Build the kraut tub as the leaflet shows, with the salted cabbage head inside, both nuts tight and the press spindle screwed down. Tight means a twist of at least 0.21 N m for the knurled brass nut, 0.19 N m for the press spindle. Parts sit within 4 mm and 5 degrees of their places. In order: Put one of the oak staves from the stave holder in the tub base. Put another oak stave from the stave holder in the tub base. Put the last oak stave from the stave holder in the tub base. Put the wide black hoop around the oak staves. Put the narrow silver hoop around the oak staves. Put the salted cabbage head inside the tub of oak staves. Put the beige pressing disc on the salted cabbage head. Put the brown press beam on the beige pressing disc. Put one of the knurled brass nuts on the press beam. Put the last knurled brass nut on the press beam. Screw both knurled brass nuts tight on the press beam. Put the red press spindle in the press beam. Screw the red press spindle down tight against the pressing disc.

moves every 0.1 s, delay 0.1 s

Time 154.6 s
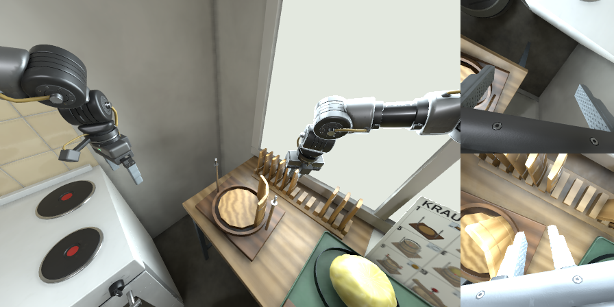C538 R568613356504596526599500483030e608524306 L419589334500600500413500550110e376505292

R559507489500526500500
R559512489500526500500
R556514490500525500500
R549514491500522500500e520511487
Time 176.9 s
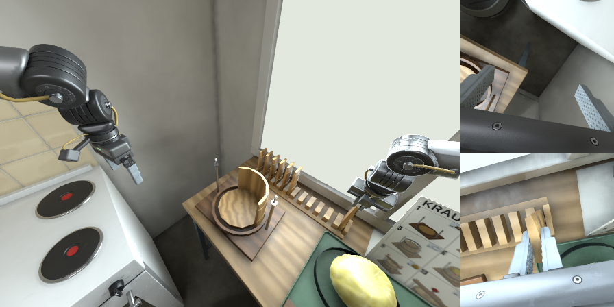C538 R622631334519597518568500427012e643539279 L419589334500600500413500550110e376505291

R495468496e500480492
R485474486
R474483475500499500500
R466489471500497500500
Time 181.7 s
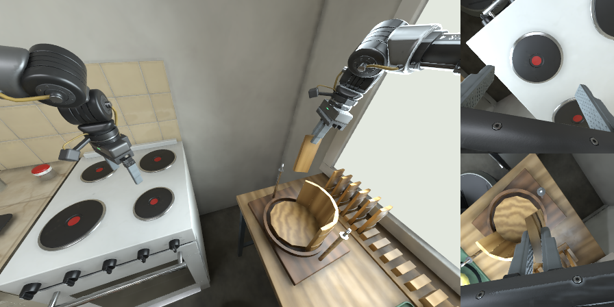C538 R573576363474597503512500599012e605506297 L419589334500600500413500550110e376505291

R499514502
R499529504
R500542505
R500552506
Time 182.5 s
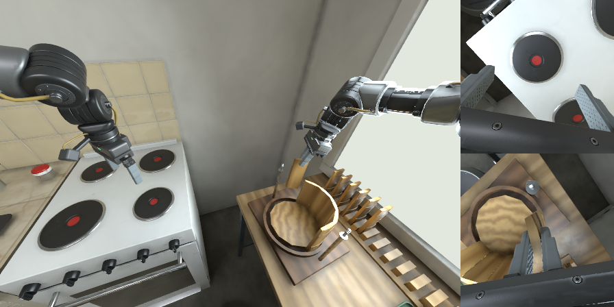C538 R572608366474597503513501599012e609523304 L419589334500600500413500550110e376505291

R503531489
R503523491
R501516496
R500509499
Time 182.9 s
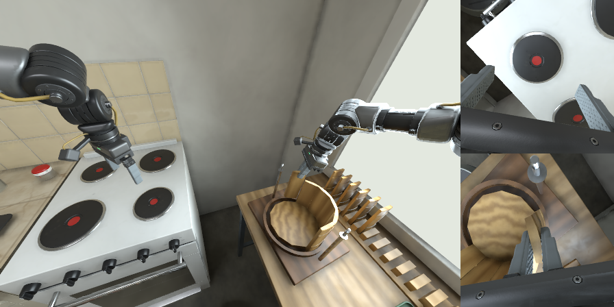C538 R572621363474597503513500599012e613531305 L419589334500600500413500550110e376505292

hold
hold
R500499499
hold
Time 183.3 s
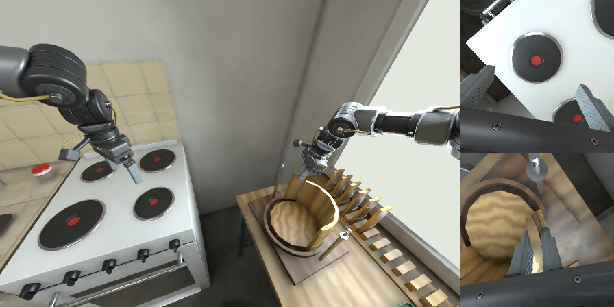C538 R573622363474597503513500599012e614533305 L419589334500600500413500550110e376505291

R501501498
R501502497
R501504497
R500505499
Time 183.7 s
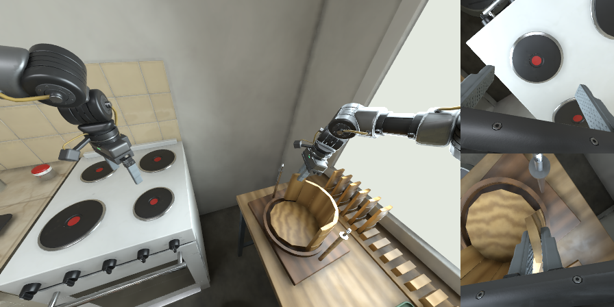C538 R573623362474597503513500599012e615533305 L419589334500600500413500550110e376505291

R500506499
R500505499
R500505499
R500505499
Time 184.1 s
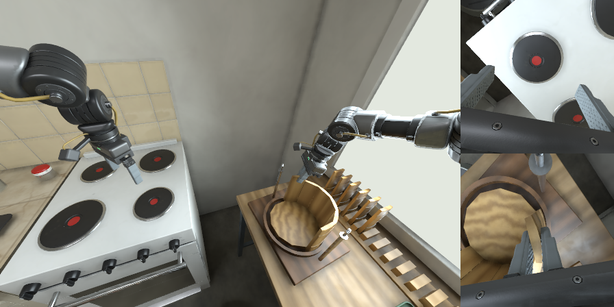C538 R573625361474597503513500599012e615535305 L419589334500600500413500550110e376505291

R500505498
R500505498
R500506499
R500506499
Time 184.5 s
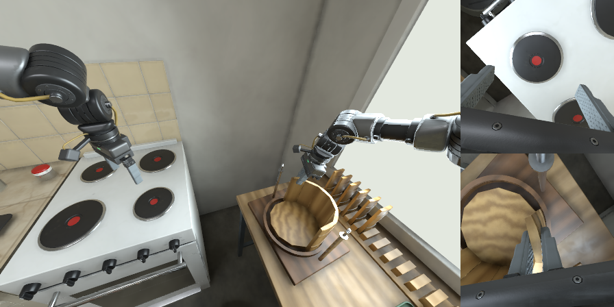C538 R573628361474597504513499599012e615536305 L419589334500600500413500550110e376505291

R499506499
R499505499
R500502499
hold
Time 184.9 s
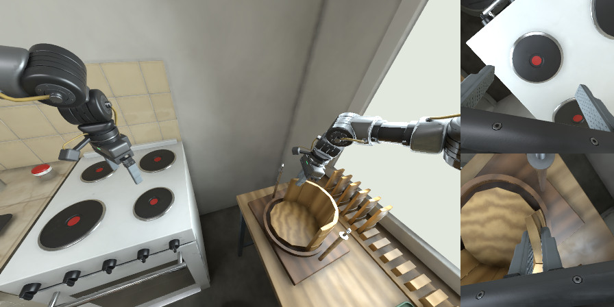C538 R573630361474597504513500599012e615538306 L419589334500600500413500550110e376505292

hold
R500501499499500500514
hold
hold
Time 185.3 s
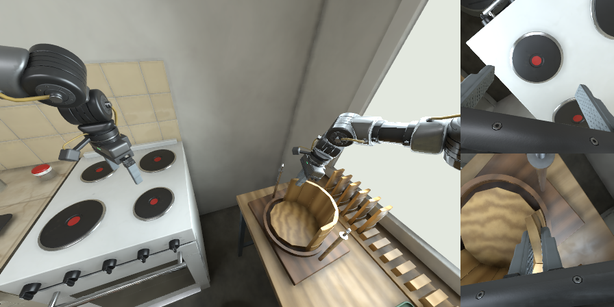C538 R573630361474597504513500599019e616538306 L419589334500600500413500550110e376505292

hold
R500497500
R500490500
R502482500500502500504
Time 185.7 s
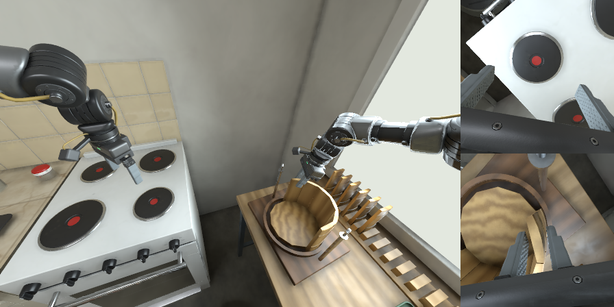C538 R573629361474597503513500599026e615538306 L419589334500600500413500550110e376505291

R506476502500508500500
R513474504500518500500
R521479508500531500500
R527485510500540500500
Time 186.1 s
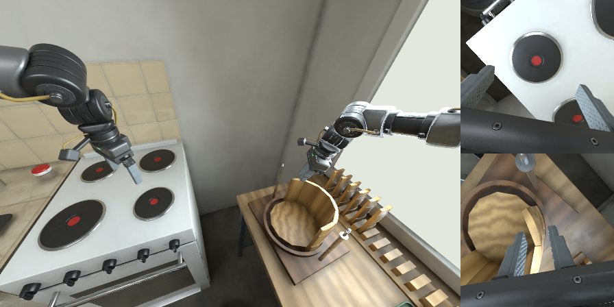C538 R577620362475597508531500595030e618533303 L419589334500600500413500550110e376505292

R530487511500543500500
R530487511500544500500e510496491
R530490511500544500500
R530494510500543500500
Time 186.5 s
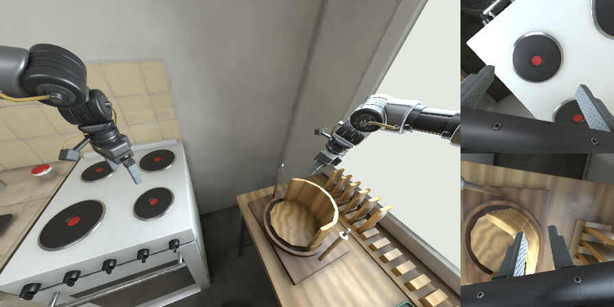C538 R589614367485597521582501558030e624532298 L419589334500600500413500550110e376505291

R531498509500544500500
R532501509500544499500
R531504509500544499500
R530506508500544500500
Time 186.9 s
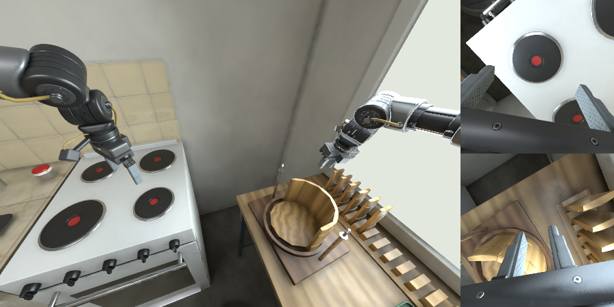C538 R603614371500597526600501497030e625534298 L419589334500600500413500550110e376505292

R529507507500543500500
R530509507500543500500
R529511507499543500500e477504517
R529512506500542499500e474505519
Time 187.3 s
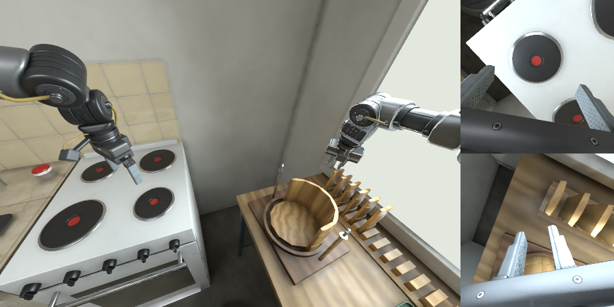C538 R615617374515597520578501437030e621538302 L419589334500600500413500550110e376505292

R525509506500538499500e474510518
R520509504500531499500
R513506503500520499500
R508504501500511500500
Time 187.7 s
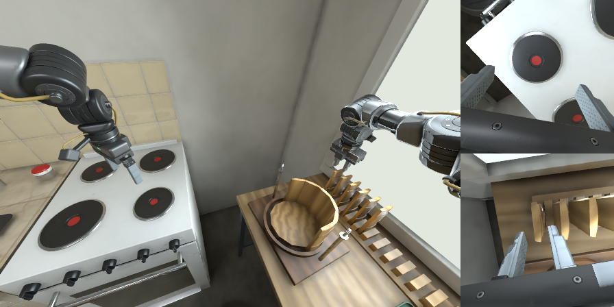C538 R625621376523597510537500407030e610542310 L419589334500600500413500550110e376505291

R503501501500505500500
R501500500
hold
hold
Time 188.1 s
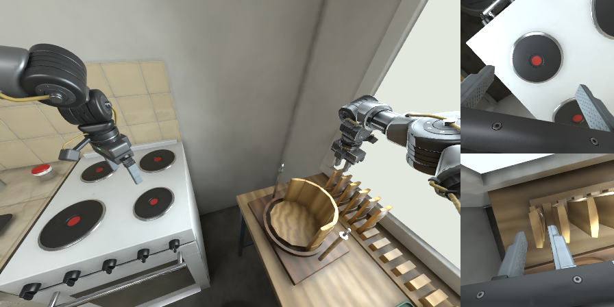C538 R627622377524597508530500405030e606544312 L419589334500600500413500550110e376505292

R500504500
R501509500
R501515501500499500500
R502518501
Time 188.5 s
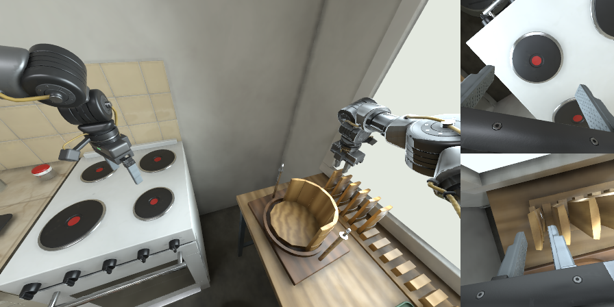C538 R627624377524597508531500405030e606545312 L419589334500600500413500550110e376505292

R501516501
R501511501500500499470
R500505501
hold
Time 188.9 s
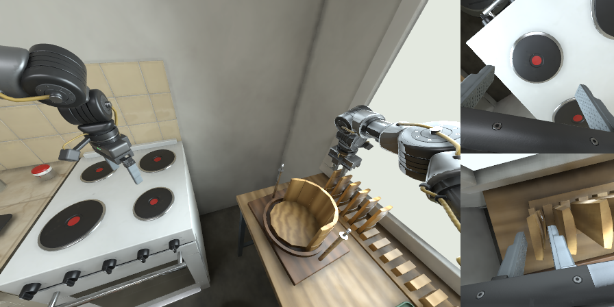C538 R627631377525597508532500405030e606549313 L419589334500600500413500550110e376505291

hold
hold
hold
R500499500
R500493500
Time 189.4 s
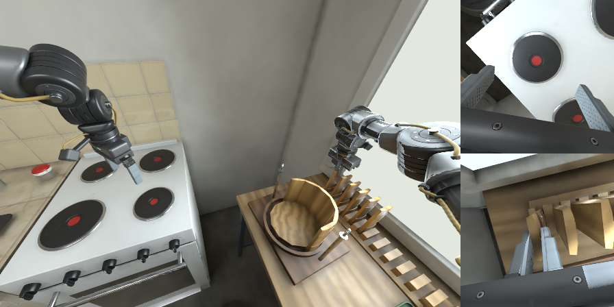C538 R627631377525597508532500405012e606550313 L419589334500600500413500550110e376505291

R499485500
R497473499
R492464497
R478463493e505466490
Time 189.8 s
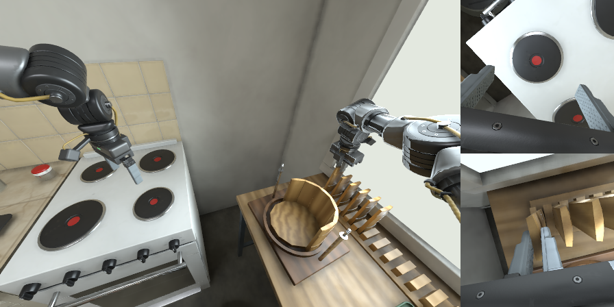C538 R626623377525597508532500405012e606546312 L419589334500600500413500550110e376505291

R464467488501499500500e505461489
R455469484500495500500e501459488
R452467484499489501500e498461488
R459465488499476501500e502465486
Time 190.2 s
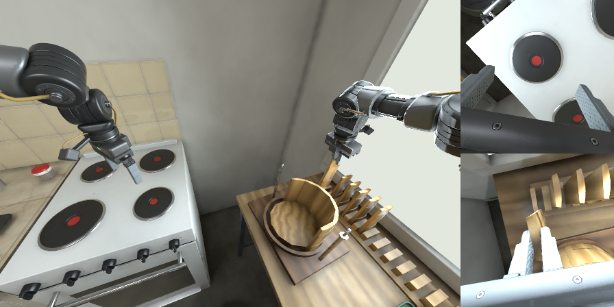C538 R611608372525596510537501407012e607530308 L419589334500600500413500550110e376505291

R467465493499463500500e508469482
R475467496499456500500e510473481
R479468498500455501500e511477481
R481468499500455501500
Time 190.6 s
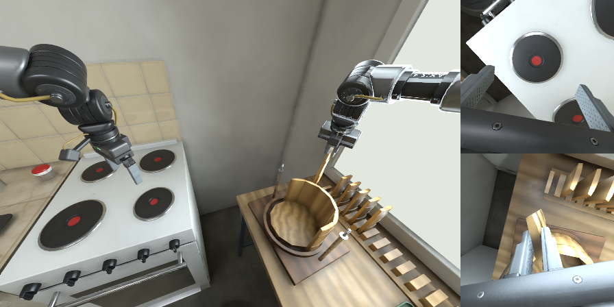C538 R598594369516597520579500439012e610517301 L419589334500600500413500550110e376505292

R481469499500455500500
R480470497500455500500
R480472496500456500500
R480474496500455500500
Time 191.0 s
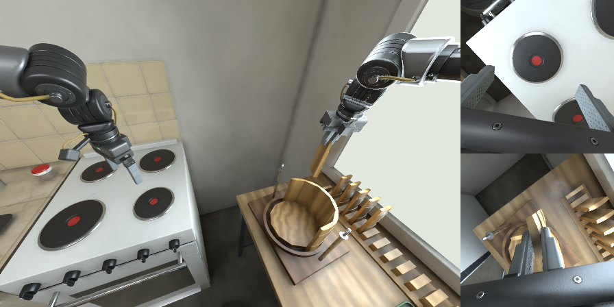C538 R589581369500597526600500501012e613509294 L419589334500600500413500550110e376505291

R479477495500455500500
R478481495500456501500
R477485495500455500500
R475489495500455500500e484496507
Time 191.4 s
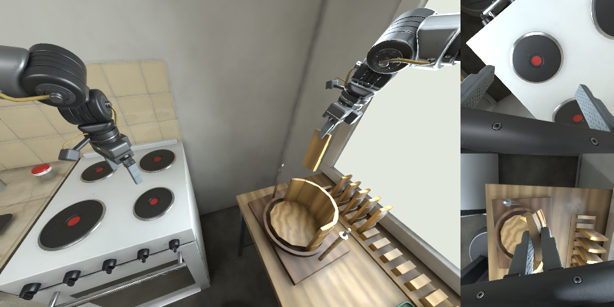C538 R580572367484597520579500562012e611504291 L419589334500600500413500550110e376505292

R474494493500455500500
R473502492500455500500
R472508492500455500500e477501514
R471516491500456500500e475505517
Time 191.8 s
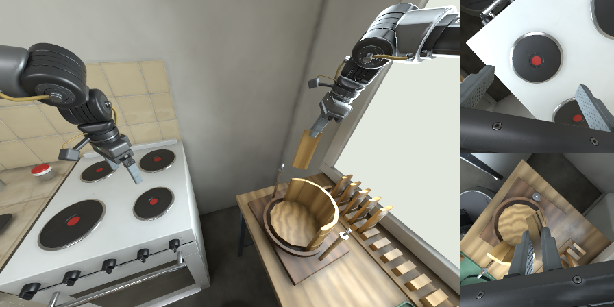C538 R569571363475597506523500597012e603501294 L419589334500600500413500550110e376505291

R472523491500457500500
R478535493500465500500
R484546495500475500500
R493553497500487500500
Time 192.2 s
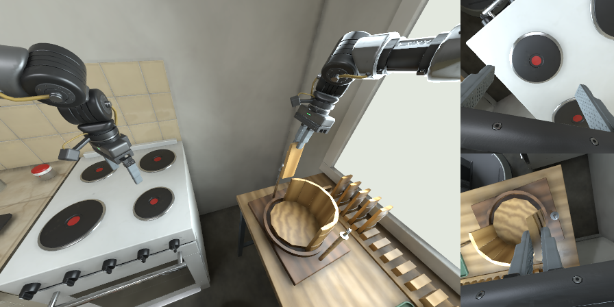C538 R558583360476597491468500595012e594504301 L419589334500600500413500550110e376505291

R499553499
R501551500
R501548501
R502542501
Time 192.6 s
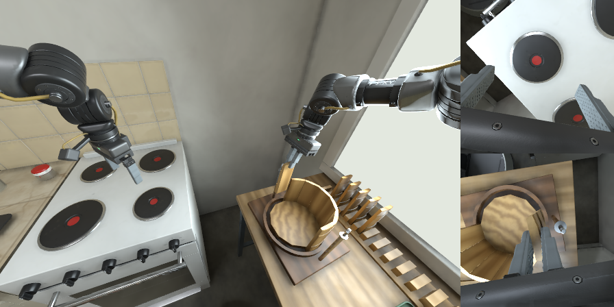C538 R557606360476597489461500592012e595516307 L419589334500600500413500550110e376505291

R503534501
R502525501
R501517501
R500509500
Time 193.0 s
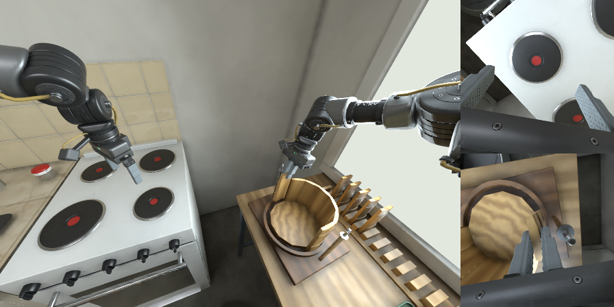C538 R558619361476597490461500592012e597526311 L419589334500600500413500550110e376505291

hold
hold
hold
hold
R502501498
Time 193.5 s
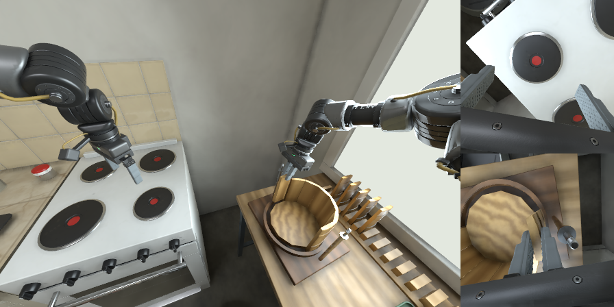C538 R558621361477597490461500592012e597527312 L419589334500600500413500550110e376505291

R503503497
R503503496
R501504497
R500505499
